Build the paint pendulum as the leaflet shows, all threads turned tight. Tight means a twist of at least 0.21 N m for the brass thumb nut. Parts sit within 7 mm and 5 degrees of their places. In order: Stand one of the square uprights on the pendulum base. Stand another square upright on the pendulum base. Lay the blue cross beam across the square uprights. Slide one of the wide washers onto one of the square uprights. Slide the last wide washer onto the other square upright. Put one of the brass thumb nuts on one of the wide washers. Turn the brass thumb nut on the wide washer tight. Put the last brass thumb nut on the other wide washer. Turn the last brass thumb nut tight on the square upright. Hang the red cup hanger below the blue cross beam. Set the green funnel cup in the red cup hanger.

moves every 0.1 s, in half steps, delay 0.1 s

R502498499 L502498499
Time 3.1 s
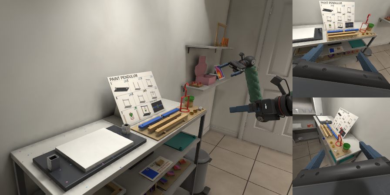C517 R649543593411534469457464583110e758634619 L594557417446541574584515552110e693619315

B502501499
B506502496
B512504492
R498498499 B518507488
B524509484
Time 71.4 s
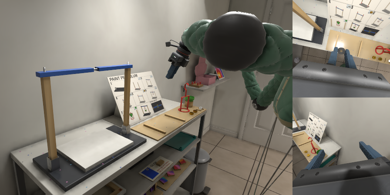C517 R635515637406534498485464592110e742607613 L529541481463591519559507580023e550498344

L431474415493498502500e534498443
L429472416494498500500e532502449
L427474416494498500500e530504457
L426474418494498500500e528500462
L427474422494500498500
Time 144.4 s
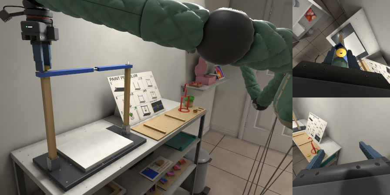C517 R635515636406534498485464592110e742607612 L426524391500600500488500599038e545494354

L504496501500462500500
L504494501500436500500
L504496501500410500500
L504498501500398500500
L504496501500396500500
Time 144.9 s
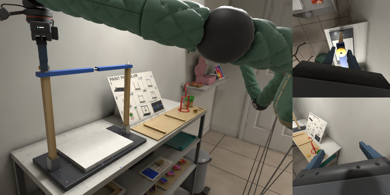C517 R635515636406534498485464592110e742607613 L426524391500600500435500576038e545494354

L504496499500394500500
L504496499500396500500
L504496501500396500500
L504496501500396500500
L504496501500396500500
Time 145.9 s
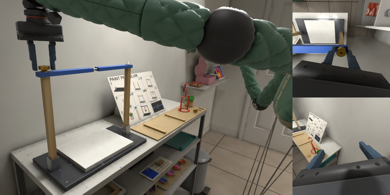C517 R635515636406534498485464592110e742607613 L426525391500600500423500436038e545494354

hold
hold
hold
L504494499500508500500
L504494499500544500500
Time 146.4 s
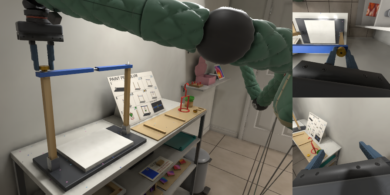C517 R635515636406534498485464592110e742607613 L426525391500600500423500436029e545494354

L504496501500584500500
L504496501500602500500
L504496501499604502500
L504496501499608502500
L504496501500608500500
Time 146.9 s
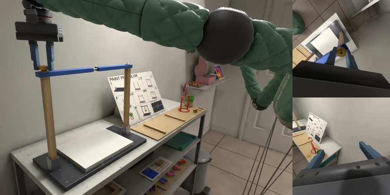C517 R635515636406534498485464592110e742607613 L426525391500600500400500501029e545494354

L504496501500606500500
L504496501500606500500
L504496499500606500500
L504496499500602500500
L504496501500578500500
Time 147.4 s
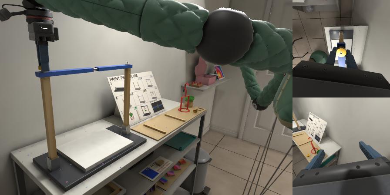C517 R635515636406534498485464592110e742607613 L426525391500600500447500585029e545494355

L504496501500552500500e494494521
L504496501500538500500
L504496499502534501500
L504496501500536500500
L504496501500536500500
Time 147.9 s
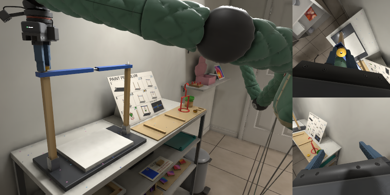C517 R635515636406534498485464592110e742607613 L426525391500600500496500600029e545494354

L504496501500534500500
L504496501502534501500
L504496501502534501500
L504496501500534500500
L504496501500536500500
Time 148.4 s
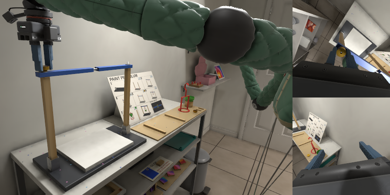C517 R635515636406534498485464592110e742607613 L426525391500600500529500596029e545494354

L504496501500536500500
L504496501500536500500
L504496501500534500500
L504496499500534500500
L504496499500536500500
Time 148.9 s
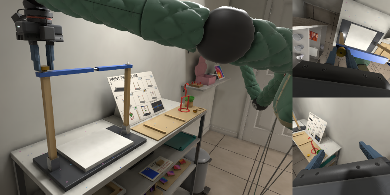C517 R635515636406534498485464592110e742607613 L426525391500600500561500579029e545494354

L504496501500534500500
L504496501500540500500
L504496501500564500500
L504496501500590500500
L504496501500604500500
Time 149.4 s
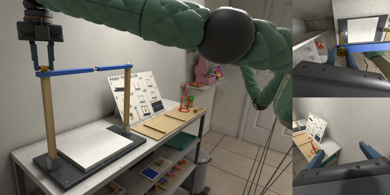C517 R635515636406534498485464592110e742607613 L426525391500600500586500550029e545494354

L504496501500608500500
L504496499500606500500
L504496499500606500500e492494519
L504496501500608500500
L504496501500600500500
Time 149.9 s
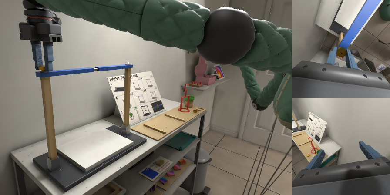C517 R635515636406534498485464592110e742607613 L426525391500600500590500457029e546494354

L504496501500500500500
hold
hold
hold
hold
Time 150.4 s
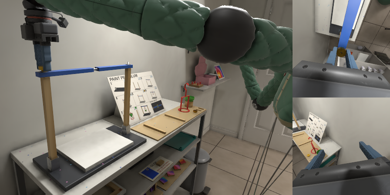C517 R635515636406534498485464592110e742607612 L426525391500600500580500440027e546493354

L504496501500504500500
L504496501500522500500
L504496501500540500500
L504496499500532500500
L504496499500516500500
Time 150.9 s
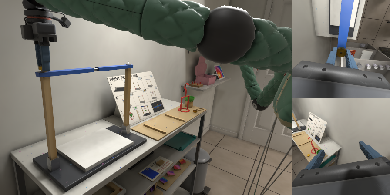C517 R635515636406534498485464592110e742607613 L426525391500600500570500428027e545494354

hold
hold
L504496501499504502516
hold
L504496501500504500500
hold
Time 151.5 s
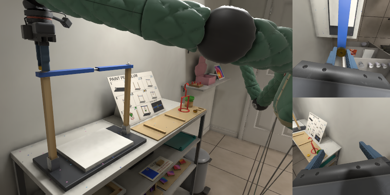C517 R635515636406534498485464592110e742607613 L426525391500600500568500426029e546494354

L504494501
L504482501
L509466505
L527452523501492502500
L546446543503484505500
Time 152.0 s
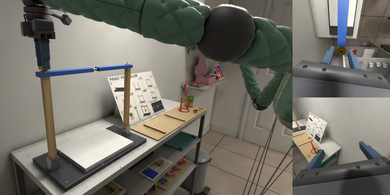C517 R635515636406534498485464592110e742607612 L427521392500600500567500426044e546492353

L564464559507476506500
L576486573508472507500
L581500578508470507500e520512462
L581502580508468507500
L579502580511468505500
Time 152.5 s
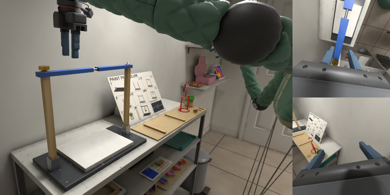C517 R635515636406534498485464592110e742607612 L442515407493600504581508442044e552493342

L579502580511470505500
L581500580511470505500
L581500580513470506500e504502493
L582500583513470506500
L582500581513470506500
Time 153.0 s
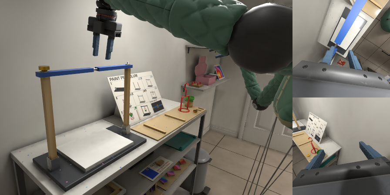C517 R635515636406534498485464592110e742607613 L465517430484598511594519471044e557495334

L581500580515470506500
L579500580515470505500
L579500580515472505500
L580502582515472505500e489498516
L579506578515470505500e485498523
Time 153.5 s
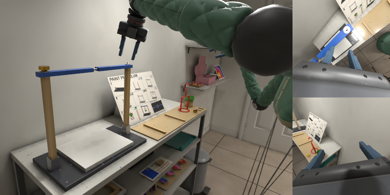C517 R635515636406534498485464592110e742607613 L486517452474595518597526501044e557496334

L580508576516472503500e481502528
L580514576516472501500e481498530
L578518575516472501500
L576520575516472501500
L575526572516472496500
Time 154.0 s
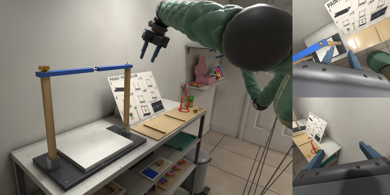C517 R635515636406534498485464592110e742607612 L505521471467592523592527527044e553495339

L576532573516470494500
L575538570516470494500e468510557
L573544570514472494500e467512561
L574548568513472491500e466514565
L571552565512472489500e467516569
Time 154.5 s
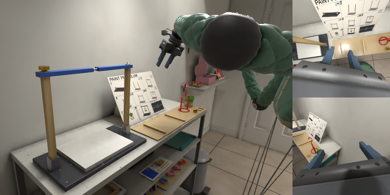C517 R635515637406534498485464592110e742607613 L526532493464590526581516557044e544498355

L569554562512472489500
L569554562512472489500
L569556562510472488500
L568554560507472490500
L572556561505470489500e474528601
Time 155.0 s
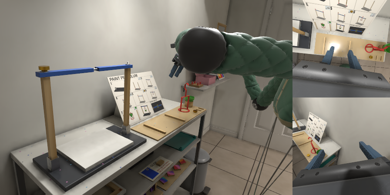C517 R635515637406534498485464592110e742607613 L545547511466591525563502577044e536505377

L568554560505470489500e479530600
L568554560503470488500e480534603
L570554560503470490500
L572558559501470490500
L568554560498470491500
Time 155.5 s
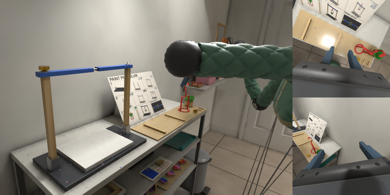C517 R635516637406534498485464592110e742607613 L562562527469593519542495591044e532511399

L568556560498470491500
L570556560498470491500e510548614
L568554558496470493500e515546611
L571554556496470493500e521548611
L571558556496470493500e526550608
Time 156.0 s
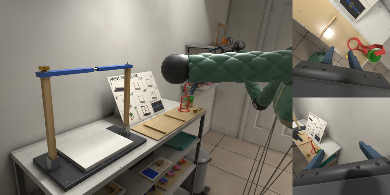C517 R635515637406534498485464592110e742606612 L580577544472596509514495599044e534523429

L565560555495472494500e531556599
L557562548495476494500e533556585
L544564536497482495500
L527560521499488498500
L514548508
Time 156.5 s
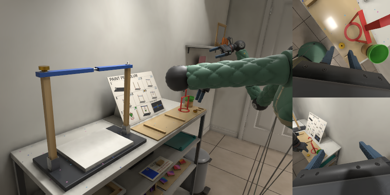C517 R635516637406534498485464592110e742606613 L596595558477597498490500599044e541537453

L506532500500498500500
L501516498
L501506498
hold
hold
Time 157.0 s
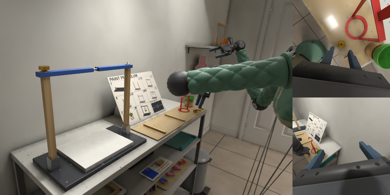C517 R635515637406534498485464592110e742606613 L598603560477597497487500599044e543542455

hold
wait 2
L499498496
L498498493
hold
hold
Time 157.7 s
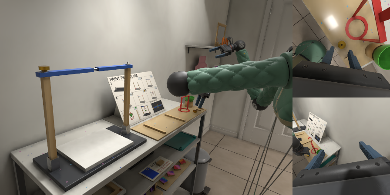C517 R635515637406534498485464592110e742606613 L597603559477597497487500599044e543542454

hold
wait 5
L497506497
L490516497
L487528496501500498500
L487534494
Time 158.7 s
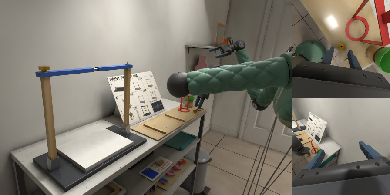C517 R635515637406534498485464592110e742606613 L595607559478597497487500599044e543544453

L491532495
L495520496
L497510497
L499504498
L501500498
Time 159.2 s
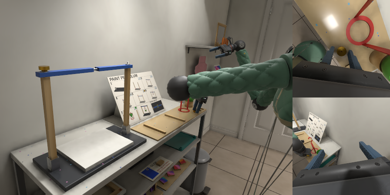C517 R635515637406534498485464592110e742606613 L594613559478597497487500599044e543547451

hold
L501496498500500500472
hold
hold
hold
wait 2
